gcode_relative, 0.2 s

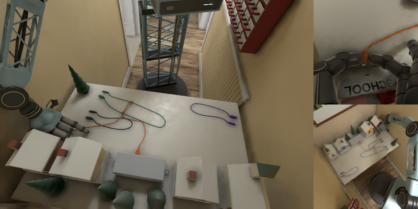R 580 -663 8, 19 17 -97, 35 91 22, 13, tips 0 -20 158, 30 95 176, 0 16 160, -30 96 176. Base. Camera 923 -321 676, -52 15 -84, 24 97 2

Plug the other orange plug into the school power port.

G91 G1 X-3.4 Y1.2 Z1.1 A0.0 B0.0 C0.0 S14.1
M100 (middle) 0.0 -1.1 -0.2
